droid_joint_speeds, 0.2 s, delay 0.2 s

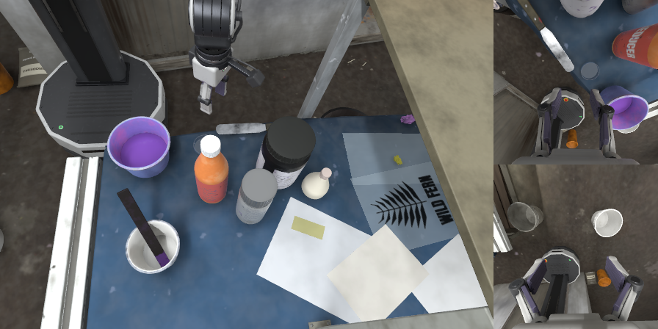R joints 133 0 58 0 -74 0, 680 -247 279, 0 0 -100, 0 -100 0, 96. L joints 150 43 97 -46 -54 61, 510 500 161, 2 0 -100, 82 -57 2, 50. Torso joints 530. Camera 926 480 718, -40 13 -91, 10 99 9

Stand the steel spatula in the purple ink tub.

[0.00, 0.00, 0.00, 0.00, 0.00, 0.00, 0.00, -0.34, 0.23, -0.65, 0.12, -0.06, 0.05, 0.48, 0.000]
